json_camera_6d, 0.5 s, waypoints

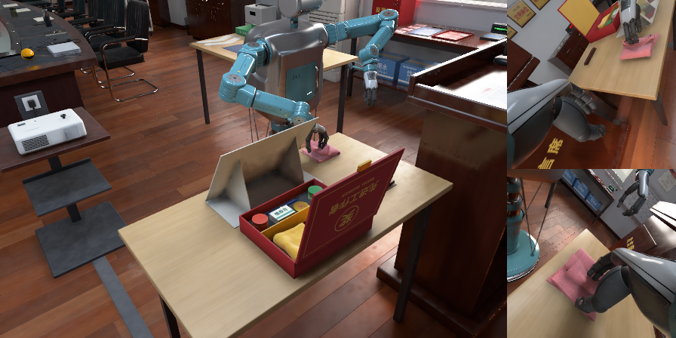R 264 -93 1642, 4 84 53, 81 -34 48, 48, tips 15 15 124, 21 78 126, 4 78 126. L 534 -312 1794, 5 84 53, -5 -53 84, 36, tips 15 -21 124, 21 -72 125, 4 -72 125. Base. Camera 854, -5 -85 -53
{"right": {"position": [0.264, -0.093, 1.642], "rotation": [-0.584, -0.414, 0.698, 0.811, -0.340, 0.476], "gripper": 0.048, "thumb": [0.015, 0.015, 0.124], "index": [0.021, 0.078, 0.126], "middle": [0.004, 0.078, 0.126]}, "left": {"position": [0.534, -0.312, 1.794], "rotation": [-0.997, 0.069, -0.018, -0.052, -0.532, 0.845], "gripper": 0.036, "thumb": [0.015, -0.021, 0.124], "index": [0.021, -0.072, 0.125], "middle": [0.004, -0.072, 0.125]}, "base": [0.000, 0.000, 0.000]}

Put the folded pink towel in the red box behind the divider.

{"right": {"position": [0.306, -0.131, 1.654], "rotation": [-0.571, -0.308, 0.761, 0.818, -0.134, 0.560], "gripper": 0.049, "thumb": [0.015, 0.014, 0.125], "index": [0.021, 0.079, 0.126], "middle": [0.003, 0.079, 0.126]}, "left": {"position": [0.534, -0.312, 1.794], "rotation": [-0.997, 0.069, -0.018, -0.052, -0.532, 0.845], "gripper": 0.036, "thumb": [0.015, -0.021, 0.124], "index": [0.021, -0.072, 0.125], "middle": [0.004, -0.072, 0.125]}, "base": [0.000, 0.000, 0.000]}
